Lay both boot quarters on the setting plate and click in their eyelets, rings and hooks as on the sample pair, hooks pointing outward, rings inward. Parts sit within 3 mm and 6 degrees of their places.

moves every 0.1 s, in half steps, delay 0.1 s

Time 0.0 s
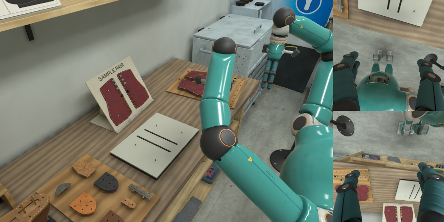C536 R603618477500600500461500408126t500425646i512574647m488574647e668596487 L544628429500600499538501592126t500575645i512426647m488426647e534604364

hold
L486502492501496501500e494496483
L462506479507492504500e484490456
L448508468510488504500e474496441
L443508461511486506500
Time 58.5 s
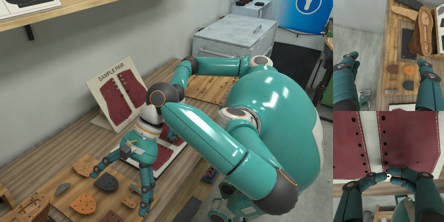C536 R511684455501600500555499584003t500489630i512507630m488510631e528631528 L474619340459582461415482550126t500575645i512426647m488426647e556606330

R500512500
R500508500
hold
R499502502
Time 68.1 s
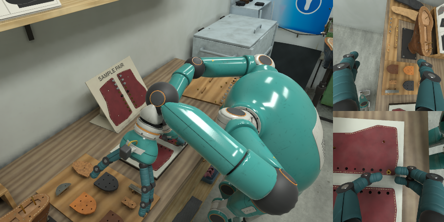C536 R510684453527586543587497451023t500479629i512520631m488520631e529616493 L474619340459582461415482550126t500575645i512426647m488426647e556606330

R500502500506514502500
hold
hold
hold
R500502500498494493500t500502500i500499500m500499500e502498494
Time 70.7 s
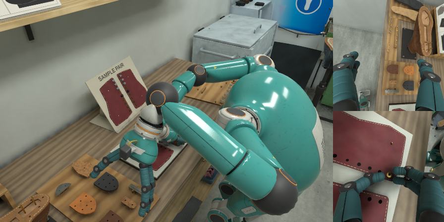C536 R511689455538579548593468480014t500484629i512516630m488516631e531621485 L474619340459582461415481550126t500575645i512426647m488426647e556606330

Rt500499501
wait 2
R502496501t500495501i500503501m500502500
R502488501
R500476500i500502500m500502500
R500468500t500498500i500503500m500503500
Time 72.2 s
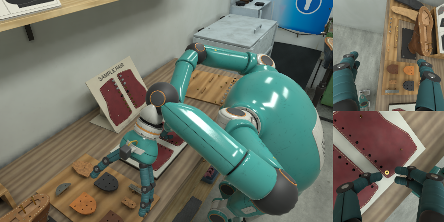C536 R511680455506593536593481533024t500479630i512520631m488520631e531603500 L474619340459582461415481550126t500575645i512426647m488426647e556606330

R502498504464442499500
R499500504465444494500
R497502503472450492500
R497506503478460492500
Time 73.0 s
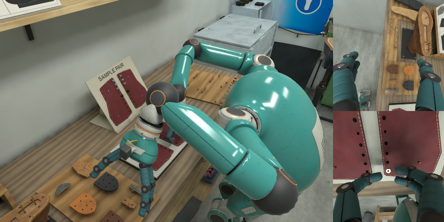C536 R511685455501600500555500584024t500479630i512520631m488520631e529609526 L474619340459582461415481550126t500575645i512426647m488426647e556606330

R500514500
R500508500
R500504500
hold
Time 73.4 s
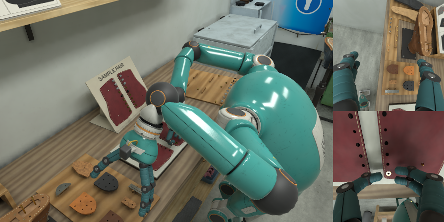C536 R511687455501600500555500584024t500479630i512520631m488520631e529610526 L474619340459582461415481550126t500575645i512426647m488426647e556606330

hold
hold
R500506500t500502499i500499499m500499499
R501510498t500504498i500497499m500497499
R500512497t500502500i500499500m500499500
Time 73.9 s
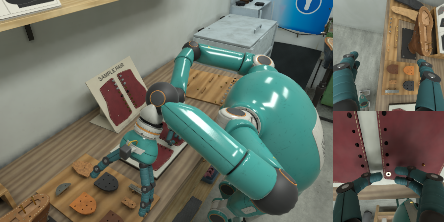C536 R511688455501600500555500584022t500480629i512520630m488519630e529611526 L474619340459582461415482550126t500575645i512426647m488426647e556606330

R498510499t500503500i500499500m500499500
R499506502t500502499i500499499m500499499
Ri500498499m500498499
R500502500t500502499
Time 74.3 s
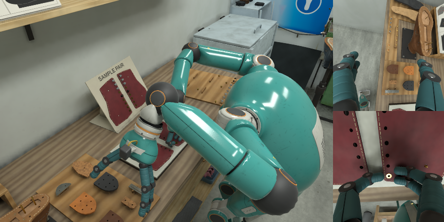C536 R511689455501600500555500584017t500483628i512518630m488518630e528612526 L474619340459582461415482550126t500575645i512426647m488426647e556606330

R500502500t500498501i500501501m500501501
Rt500500501i500499500m500499500
Rt500500501i500498501m500499501
Ri500499500m500499500
Ri500499501m500499501
Rt500501500i500499500m500499500
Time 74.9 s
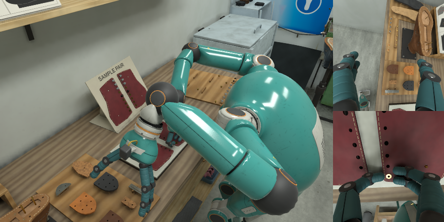C536 R511690455501600500555500584014t500484629i512516630m488516630e528612526 L474619340459582461415482550126t500575645i512426647m488426647e556606330

Rt500500501
Rt500502499i500498499m500498499
Rt500504500i500495500m500495500
hold
Rt500504501i500496501m500496501
Rt500503500i500495500m500495500
Rt500503500i500495500m500495500
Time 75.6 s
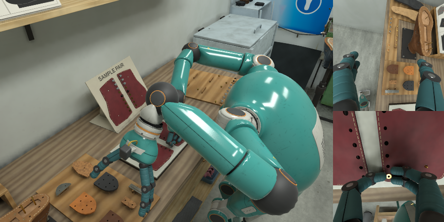C536 R511690455501600500555500584006t500488629i512511631m488511631e528612526 L474619340459582461415482550126t500575645i512426647m488426647e556606330

Rt500499500i500495500m500499500
Rt500500499i500500499m500499499
Rt500502498i500500499m500497498
Rt500503498i500500499
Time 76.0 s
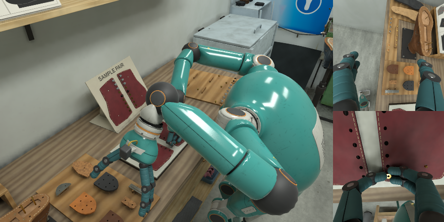C536 R511689455501600500555500584003t500488630i512507631m488510631e528612526 L474619340459582461415482550126t500575645i512426647m488426647e556606330

Ri500499499m500496498
R500504500
R500510500
R500514500
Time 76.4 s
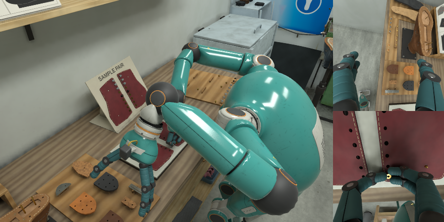C536 R511690455501600499555500584002t500489629i512507629m488510631e528612526 L474619340459582461415481550126t500575645i512426647m488426647e556606330

R500516500
R500514500
R500514500
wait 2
R502506501
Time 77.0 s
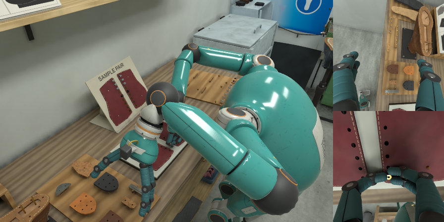C536 R510691455501600499555500584002t500489628i512506629m488511630e528613526 L474619340459582461415482550126t500575645i512426647m488426647e556606330

R502500501
R500494500
R500492500
R500492500
hold
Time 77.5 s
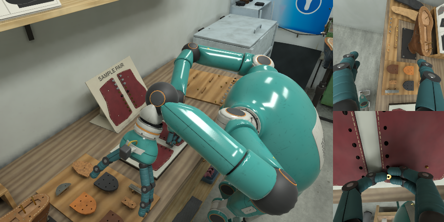C536 R511690455501600500555500584002t500489629i512506629m488510631e528612526 L474619340459582461415482550126t500575645i512426647m488426647e556606330

hold
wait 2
R500502500
R501504498
R501506498
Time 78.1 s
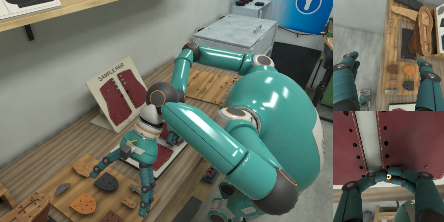C536 R511689455501600500555500584002t500489629i512506629m488510631e528612526 L474619340459582461415481550126t500575645i512426647m488426647e556606330

R500504500t500502499m500497498
Rt500501500m500499500
Rt500499500i500501500m500501500
Rt500498500i500502500m500503500
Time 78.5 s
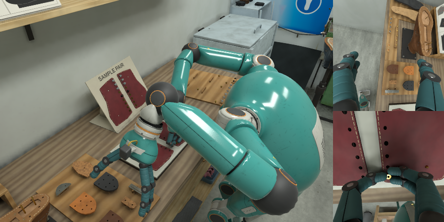C536 R511690455501600500555500584003t500488630i512506629m488510631e528613526 L474619340459582461415481550126t500575645i512426647m488426647e556606330

Rt500496500i500504500m500504500
Rt500494500i500509501m500507500
Rm500505500
Ri500506501
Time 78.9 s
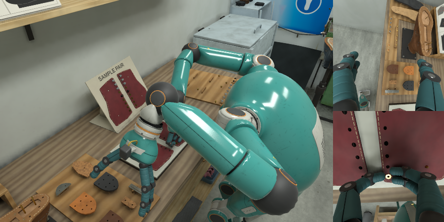C536 R511690455501600500555500584012t500484630i512512629m488515631e528613526 L474619340459582461415482550126t500575645i512426647m488426647e556606330

Ri500503501
hold
hold
R500494500i500501500
R500486500
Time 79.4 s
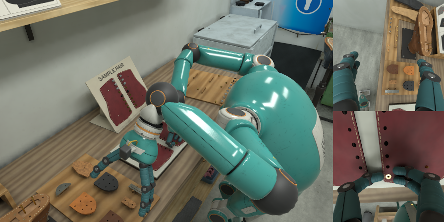C536 R511690455501600500555500584018t500482629i512516630m488517631e528613526 L474619340459582461415482550126t500575645i512426647m488426647e556606330

R500472500
R500462503t500497500i500503500m500503499
R501462517
R501470535
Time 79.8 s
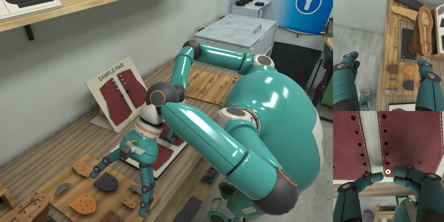C536 R511683457501600500555500584022t500480629i512519630m488519630e530608528 L474619340459582461415481550126t500575645i512426647m488426647e556606330

R504480566m500501500
R506490595e529484586
R506496616
R507498624
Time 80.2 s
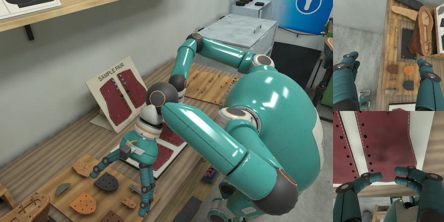C536 R512679475500600499555500584024t500479629i512520631m488520630e536605545 L474619340459582461415481550126t500575645i512426647m488426647e556606330

R506502629
R506502629
R504500627
R503498629e576500581
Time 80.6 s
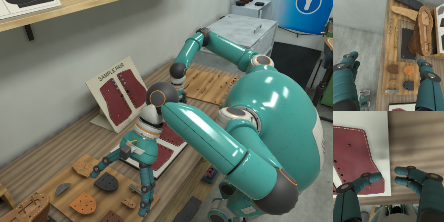C536 R513680500501600499555500584024t500479629i512520631m488520630e546606562 L474619340459582461415481550126t500575645i512426647m488426647e556606330

R503500629e581498572
R504502627e580504563
R505502633e582502555
R505500630
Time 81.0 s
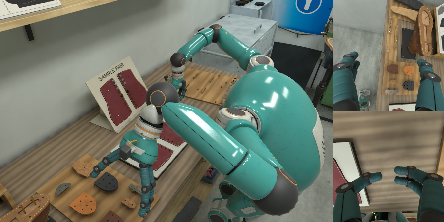C536 R514680532501600499555500584024t500479629i512520631m488520630e569607581 L474619340459582461415481550126t500575645i512426647m488426647e556606330

R507498627
R507498630
R506500629
R506502626
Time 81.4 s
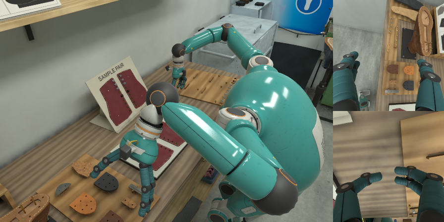C536 R516680560501600499555500584024t500479629i512520631m488520630e583609588 L474619340459582461415481550126t500575645i512426647m488426647e556606330

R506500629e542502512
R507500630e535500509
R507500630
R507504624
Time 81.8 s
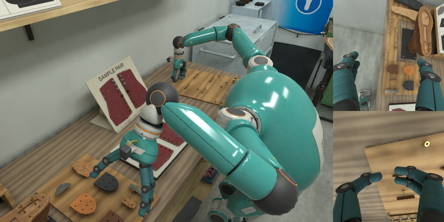C536 R518680585501600499555500584024t500479629i512520631m488520630e590609590 L474619340459582461415481550126t500575645i512426647m488426647e556606330

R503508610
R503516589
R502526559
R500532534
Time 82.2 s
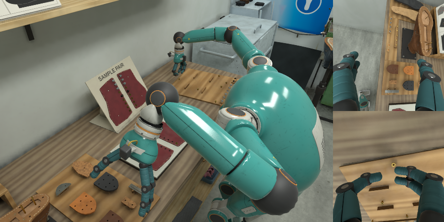C536 R519682607501600499555500583024t500479629i512520631m488520630e590613591 L474619340459582461415481550126t500575645i512426647m488426647e556606330

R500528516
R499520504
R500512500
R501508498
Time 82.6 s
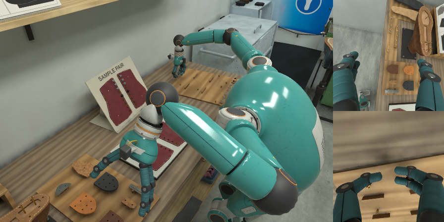C536 R519688610501600499555500584024t500479629i512520631m488520630e589616591 L474619340459582461415481550126t500575645i512426647m488426647e556606330

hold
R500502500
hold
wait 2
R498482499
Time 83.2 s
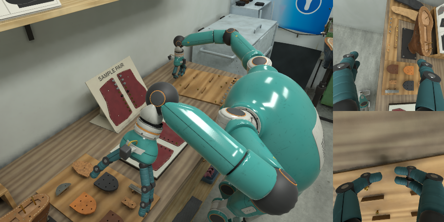C536 R519688610501600500555500584024t500479629i512520631m488520630e589616591 L474619340459582461415482550126t500575645i512426647m488426647e556606330

R500462497
R502460486
R504468474
R505480454e514482499
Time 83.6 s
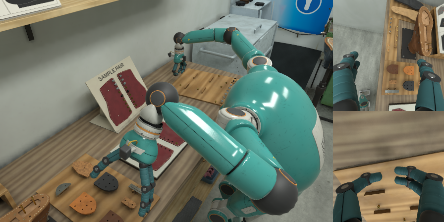C536 R519683609501600500555500584024t500479629i512520631m488520630e590614591 L474619340459582461415482550126t500575645i512426647m488426647e556606330

R506492437e514480499
R506506434
R505516441
R505528457
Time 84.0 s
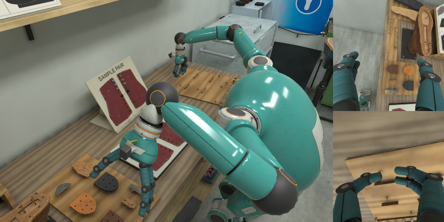C536 R520681595501600500555500584024t500479629i512520631m488520630e593611591 L474619340459582461415481550126t500575645i512426647m488426647e556606330

R504530474
R503528487
R501522496
R500514500
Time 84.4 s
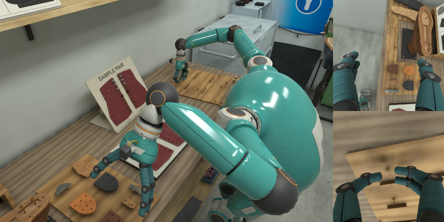C536 R521686590501600500555500584024t500479629i512520631m488520630e593612591 L474619340459582461415482550126t500575645i512426647m488426647e556606330

R499508502
hold
hold
R500500500
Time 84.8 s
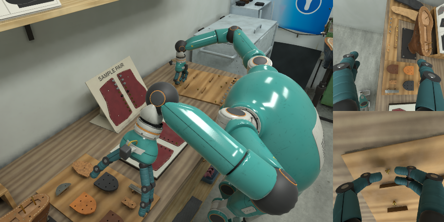C536 R521688590501600500555500584024t500479629i512520631m488520630e593613591 L474619340459582461415482550126t500575645i512426647m488426647e556606330

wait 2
R500482500
R500462500t500501500
R500460500500508500500i500499500m500499500
R500470500500518500500
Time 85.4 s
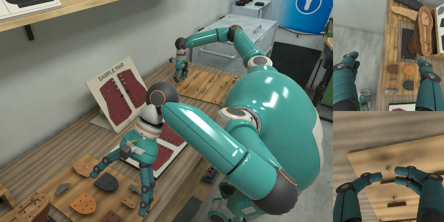C536 R521683590501600500555500583023t500479629i512520631m488520630e593612591 L474619340459582461415481550126t500575645i512426647m488426647e556606330

R499480502500534500500
R497490503500548500500
R497498503500558500500
R497500503500564500500
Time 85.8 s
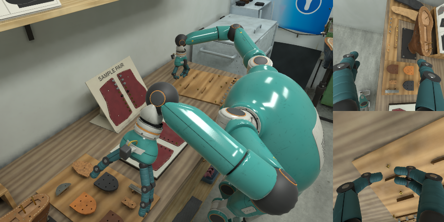C536 R520680590500600499581500559022t500480629i512519630m488519630e594610591 L474619340459582461415482550126t500575645i512426647m488426647e556606330

R497500503500566500500e497492497
R497500503500566500500
R497498503500566500500
R497500503500566500500
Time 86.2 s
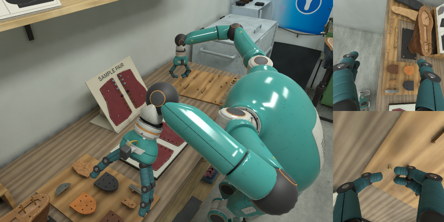C536 R519680591500600499598500520022t500480629i512519630m488519630e593609591 L474619340459582461415482550126t500575645i512426647m488426647e556606330

R497500503500566500500
R497500503500566500500
R497500503500568500500
R497500503500566500500
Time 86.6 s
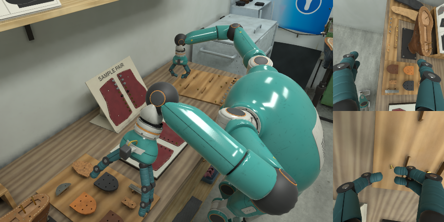C536 R519680592500600499595500470022t500480629i512519630m488519630e593609591 L474619340459582461415482550126t500575645i512426647m488426647e556606330

R497500503500566500500e494494498
R499500502500566500500
R496500502500566500500
R497500503500566500500
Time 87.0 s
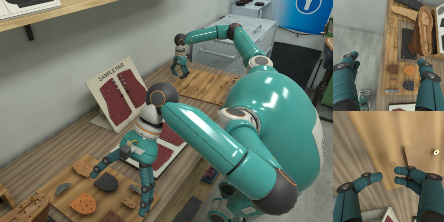C536 R518680592499600499569500428022t500480629i512519630m488519630e592608590 L474619340459582461415482550126t500575645i512426647m488426647e556606330

R497500503500566500500
R497502503500566500500e497492497
R496508502500558500500
R496514502500546500500
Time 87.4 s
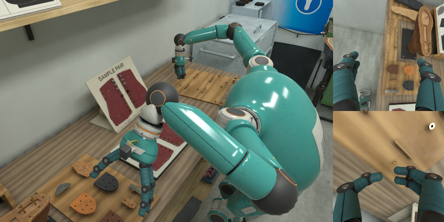C536 R517680593499600500523500403022t500480629i512519630m488519630e591608590 L474619340459582461415481550126t500575645i512426647m488426647e556606330

R499526502500532500500
R502530501500520500500
R500528500
R500522500
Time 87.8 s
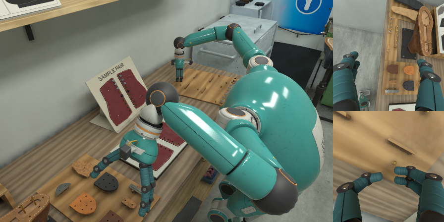C536 R517686594499600500506500400022t500480629i512519630m488519630e590610590 L474619340459582461415482550126t500575645i512426647m488426647e556606330

R500514500
R500508500
hold
hold
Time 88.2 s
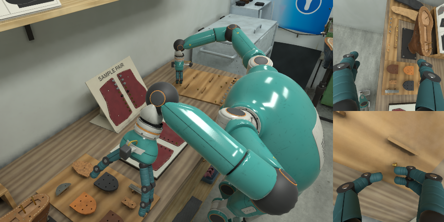C536 R517688594499600500506500400022t500480629i512519630m488519630e590610590 L474619340459582461415482550126t500575645i512426647m488426647e556606330

hold
R502508501
R502514501
R500516500
R497510500
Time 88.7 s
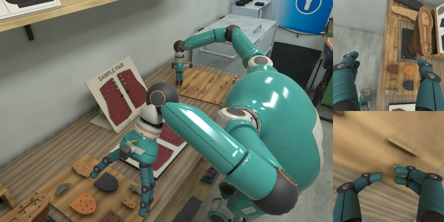C536 R517691594499600500506500400022t500480629i512519630m488519630e590611590 L474619340459582461415482550126t500575645i512426647m488426647e556606330

R499504502
R500500503
R500500506
R500500506
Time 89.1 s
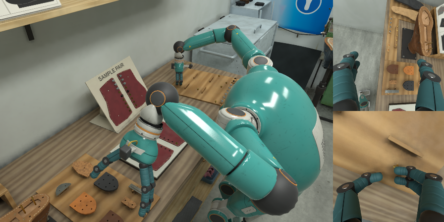C536 R517691594499600500506500400022t500480629i512519630m488519630e589612590 L474619340459582461415481550126t500575645i512426647m488426647e556606330

R500500506i500501500
R500500506i500501501
R500502506
hold
